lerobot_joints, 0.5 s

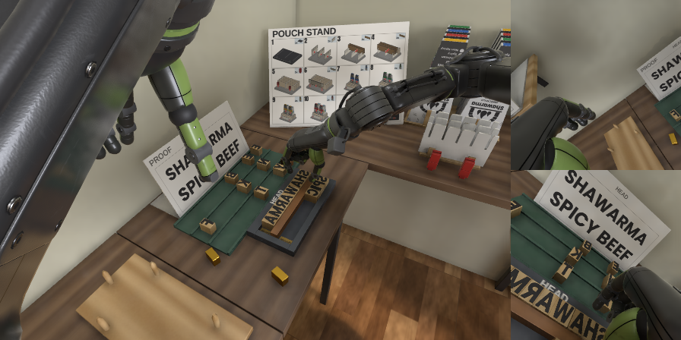R joints 54 63 -66 129 34 -74 67, 449 -228 63, 7 0 -100, 100 0 7, 25, tips 15 19 124, 15 74 125, 6 43 74, -10 41 65, -21 39 60. L joints 98 32 -56 111 72 -114 67, 448 116 352, 0 0 -100, -100 0 0, 96, tips 15 12 123, 21 -106 124, 4 -106 125, -13 -107 122, -28 -104 102. Torso joints 355. Base. Camera 240 256 514, 44 -63 -64, -85 -52 -7
{"right_j1.pos": 53.7, "right_j2.pos": 62.6, "right_j3.pos": -66.5, "right_j4.pos": 128.7, "right_j5.pos": 34.2, "right_j6.pos": -74.3, "right_j7.pos": 66.7, "right_grip.pos": 26, "right_thumb_x.pos": 15.2, "right_thumb_y.pos": 19.2, "right_thumb_z.pos": 124.5, "right_index_x.pos": 15.2, "right_index_y.pos": 74.5, "right_index_z.pos": 125.3, "right_middle_x.pos": 6.3, "right_middle_y.pos": 43.2, "right_middle_z.pos": 73.9, "right_ring_x.pos": -9.8, "right_ring_y.pos": 41.0, "right_ring_z.pos": 64.9, "right_little_x.pos": -21.0, "right_little_y.pos": 38.6, "right_little_z.pos": 59.7, "left_j1.pos": 98.1, "left_j2.pos": 31.9, "left_j3.pos": -55.6, "left_j4.pos": 110.5, "left_j5.pos": 71.8, "left_j6.pos": -114.2, "left_j7.pos": 67.3, "left_grip.pos": 100, "left_thumb_x.pos": 15.0, "left_thumb_y.pos": 12.0, "left_thumb_z.pos": 123.1, "left_index_x.pos": 21.1, "left_index_y.pos": -105.7, "left_index_z.pos": 124.2, "left_middle_x.pos": 4.0, "left_middle_y.pos": -106.2, "left_middle_z.pos": 125.3, "left_ring_x.pos": -12.6, "left_ring_y.pos": -106.9, "left_ring_z.pos": 121.5, "left_little_x.pos": -28.2, "left_little_y.pos": -104.4, "left_little_z.pos": 102.2, "t1.pos": 355.5, "forward.pos": 0.0, "left.pos": 0.0, "turn_left.pos": 0.0}

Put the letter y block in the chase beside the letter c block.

{"right_j1.pos": 57.4, "right_j2.pos": 59.7, "right_j3.pos": -66.8, "right_j4.pos": 112.5, "right_j5.pos": 39.5, "right_j6.pos": -65.3, "right_j7.pos": 56.7, "right_grip.pos": 26, "right_thumb_x.pos": 15.3, "right_thumb_y.pos": 19.1, "right_thumb_z.pos": 124.5, "right_index_x.pos": 15.1, "right_index_y.pos": 75.0, "right_index_z.pos": 125.4, "right_middle_x.pos": 6.3, "right_middle_y.pos": 43.2, "right_middle_z.pos": 74.1, "right_ring_x.pos": -9.9, "right_ring_y.pos": 40.8, "right_ring_z.pos": 64.9, "right_little_x.pos": -20.6, "right_little_y.pos": 38.6, "right_little_z.pos": 59.6, "left_j1.pos": 98.2, "left_j2.pos": 31.9, "left_j3.pos": -55.6, "left_j4.pos": 110.6, "left_j5.pos": 71.9, "left_j6.pos": -114.3, "left_j7.pos": 67.4, "left_grip.pos": 100, "left_thumb_x.pos": 15.0, "left_thumb_y.pos": 12.0, "left_thumb_z.pos": 123.1, "left_index_x.pos": 21.1, "left_index_y.pos": -105.6, "left_index_z.pos": 124.2, "left_middle_x.pos": 4.0, "left_middle_y.pos": -106.2, "left_middle_z.pos": 125.3, "left_ring_x.pos": -12.6, "left_ring_y.pos": -106.9, "left_ring_z.pos": 121.5, "left_little_x.pos": -28.2, "left_little_y.pos": -104.4, "left_little_z.pos": 102.2, "t1.pos": 355.3, "forward.pos": 0.0, "left.pos": -0.1, "turn_left.pos": 0.0}
